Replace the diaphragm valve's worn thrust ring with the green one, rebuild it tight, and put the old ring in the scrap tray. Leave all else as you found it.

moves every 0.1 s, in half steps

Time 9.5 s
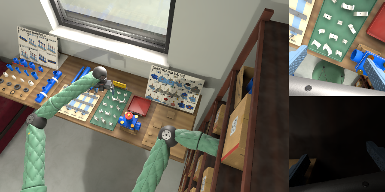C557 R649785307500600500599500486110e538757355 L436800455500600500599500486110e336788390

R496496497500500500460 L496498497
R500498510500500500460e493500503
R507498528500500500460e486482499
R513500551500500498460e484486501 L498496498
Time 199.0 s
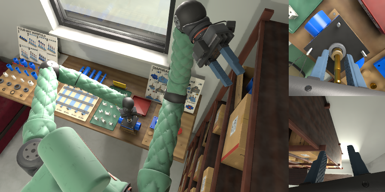C557 R559592326541513410519402495040e542708387 L478837422500600500597500524031e367725441

L501498496
hold
hold
L500498498
L500500498500502500482
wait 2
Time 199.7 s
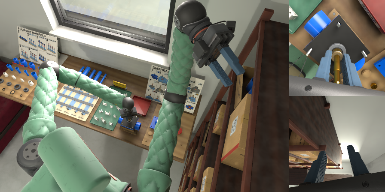C557 R559592326541513410519402495040e542708387 L478837422500600500597500524021e367725441

hold
L501494496
L501474496
L501450496500500500504
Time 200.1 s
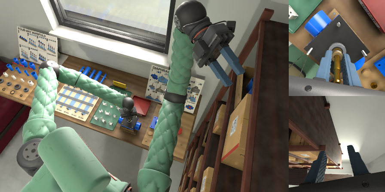C557 R559592326541513410519402495040e542708387 L478837422500600500597500523020e367724441

L502434498
L500430498
L500432498e498466502
L503436505e498468502
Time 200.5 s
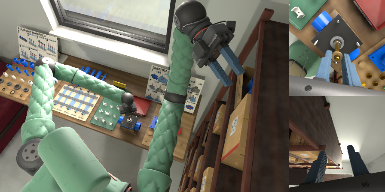C557 R559592326541513410519402495040e542708387 L478822422500600500597500523020e364717441

L512456521e506480503
L520478543e513490505
L527508562
L532534577
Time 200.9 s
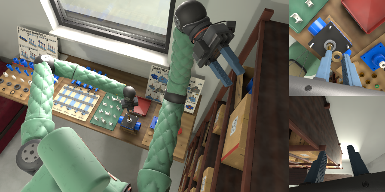C557 R559592326541513410519402495040e542708387 L482817430500600500597500523020e366714442

L534562586
L536580588
L537590591e566552507
L538590589
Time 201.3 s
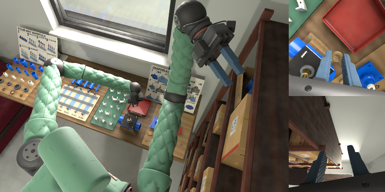C557 R559592327541513410519402495040e542708387 L489834450500600499597501523020e376722443

L532580575
L527574562
L515564538
L508552514
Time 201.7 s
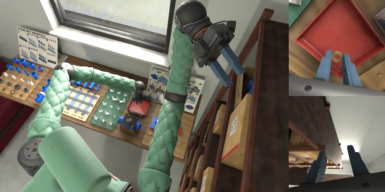C557 R559592326541513410519402495040e542708387 L495848463500600499597501523020e386732443

L502532502
hold
hold
hold
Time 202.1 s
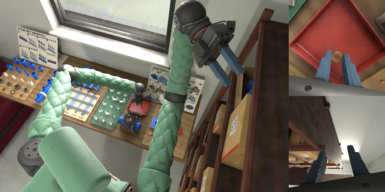C557 R558592326541513410519402495040e542708387 L495854464500600500597500523020e387735442

L500516498
L500536498
L501546496
L500544498
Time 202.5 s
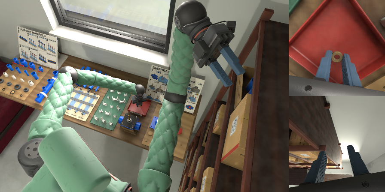C557 R559592326541513410519402495040e542708387 L495859464500600500597500523020e389739441

L498530498
L498512498
L501500496
hold
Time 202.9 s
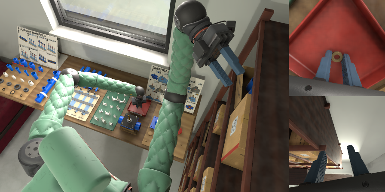C557 R559592326541513410519402495040e542708387 L495865464500600500597500523020e390741441

hold
hold
L500496498500500500515
L500496498500500500508
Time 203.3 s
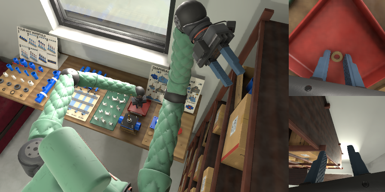C557 R559592326541513410519402495040e542708387 L495865464500600500597500523035e390741441

hold
hold
L501492496
L501470496e510490502
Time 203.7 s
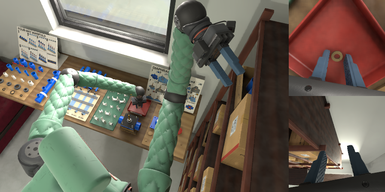C557 R559592326541513410519402495040e542708387 L495864464500600500597500523028e390741441

L501444496
L500428498502498500500
L501428494502496500504
L514444482500490500500
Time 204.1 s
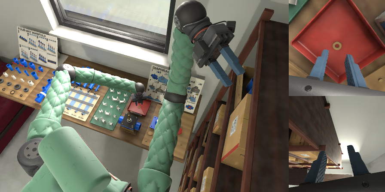C557 R559592326541513410519402495040e542708387 L495851463500600501597499526032e387733442

L531462465500478500500
L555482437500462502500
L575486417500446500500e571518500
L589488399500436500500e580520497
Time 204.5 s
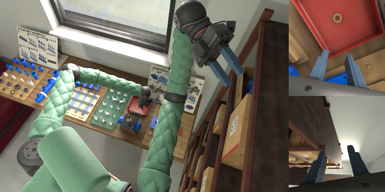C557 R559593326541513410519402495040e542708387 L508847449500600500584500554032e394733443

L591488397500432500500e583524494
L595488390500430500500
L592488392500430500500
L592488392500430500500
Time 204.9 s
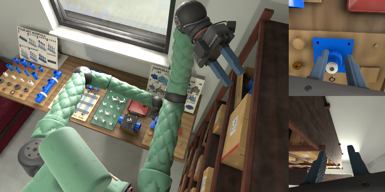C557 R559592326541513410519402495040e542708387 L528845427500600500546500589032e411737441

L589488397500432500500
L592488393500430498500
L594488394500430498500e600536466
L591488395500430500500
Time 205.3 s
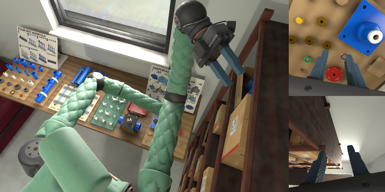C557 R559592326541513410519402495040e542708387 L547843405500600500497500600032e430744436

L588488401500434500500
L571494416500446500500
L553502437500460500500
L527528465500476498500
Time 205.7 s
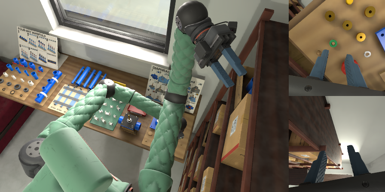C557 R560593326541513410519402495040e542708387 L561843389499600500462500593032e446750428

L512552482500488498500
L501568496
L498564498
L496542499
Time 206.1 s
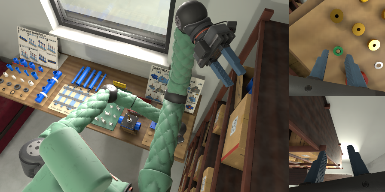C557 R559593326541513410519402495040e542708387 L562857388500600500459500591032e449758424

L498516502
L498500500
hold
hold
hold
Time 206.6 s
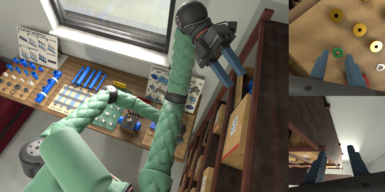C557 R559593326541513410519402495040e542708387 L562858388500600500459500591032e449759423

hold
hold
hold
L496498499
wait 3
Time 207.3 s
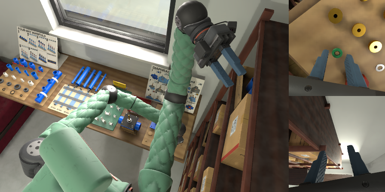C557 R559593326541513410519402495040e542708387 L562858388500600500459500591032e449759423

L498510500
L498520500
L496518499
L498506500500500500481
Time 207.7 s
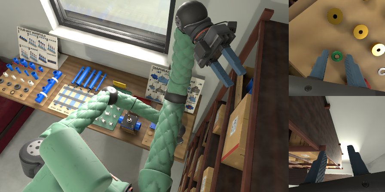C557 R559593326541513410519402495040e542708387 L562862389500600500459500591032e449761422

hold
hold
hold
L498494500
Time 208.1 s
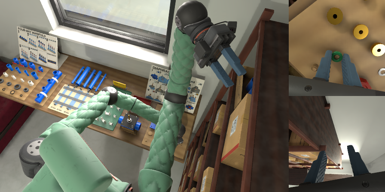C557 R559593326541513410519402495040e542708387 L562862388500600500459500591021e449761422

L496474499
L489452502500504500500
L469442512500516500504
L443444520500530500500e454456538
